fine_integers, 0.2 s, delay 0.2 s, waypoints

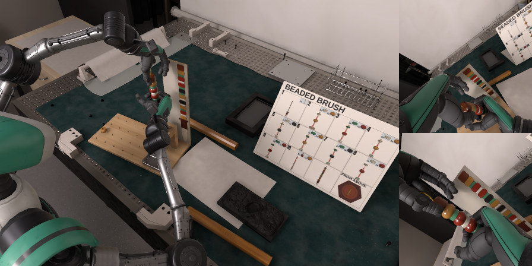R 594 66 1082, 12 99 0, 99 -12 1, 2, tips 15 12 125, 19 30 99, 5 27 87, -8 25 86, -18 31 89. L 593 10 1172, 0 0 -100, -99 -14 0, 48, tips 15 -15 125, 24 -78 125, 6 -78 125, -10 -40 66, -21 -39 59. Base. Camera 116 -598 1706, 52 47 -72, 66 -75 -1
59371,6618,108188,-12933,-11564,-13042,176,1516,1202,12455,1886,3014,9911,507,2742,8666,-788,2533,8639,-1821,3126,8864,59279,959,117237,23669,-20641,46,4786,1494,-1521,12482,2400,-7798,12527,628,-7814,12548,-1012,-4010,6601,-2117,-3906,5943,0,0,0

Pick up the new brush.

59513,6470,108143,-13047,-11442,-12961,267,1523,1181,12434,1888,2912,9514,507,2813,8122,-794,2335,7944,-1324,2624,7919,59194,915,117288,23673,-20645,54,4730,1506,-1530,12484,2397,-7805,12524,621,-7716,12556,-1018,-3981,6622,-2059,-3895,5824,0,9,2
